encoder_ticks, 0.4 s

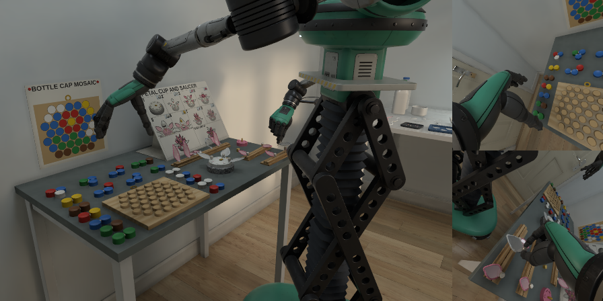R joints -65 11 39 103 93 -58 -122, 29 -420 78, 14 -13 -98, 62 79 -2, 1, tips 15 35 125, 16 58 126, 6 44 67, -10 41 60, -22 40 54. L joints 70 22 -91 83 36 -66 74, 550 14 246, 0 0 -100, -100 0 0, 96, tips 15 12 123, 21 -106 124, 4 -106 125, -13 -107 122, -28 -104 102. Torso joints 434. Base. Camera 392 851 476, -11 -94 -32, -99 11 1
1310,2173,2488,3224,3111,1391,662,1,15,35,125,16,58,126,6,44,67,-10,41,60,-22,40,54,2839,2297,1017,2993,2455,1301,2891,96,15,12,123,21,-106,124,4,-106,125,-13,-107,122,-28,-104,102,434,0,0,2048

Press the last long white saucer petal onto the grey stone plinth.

1287,2047,2570,3384,3036,1288,726,0,16,42,123,17,52,124,6,44,67,-10,41,60,-21,40,55,2839,2296,1016,2991,2455,1301,2892,96,15,12,123,21,-106,124,4,-106,125,-13,-107,122,-28,-104,102,434,0,0,2048
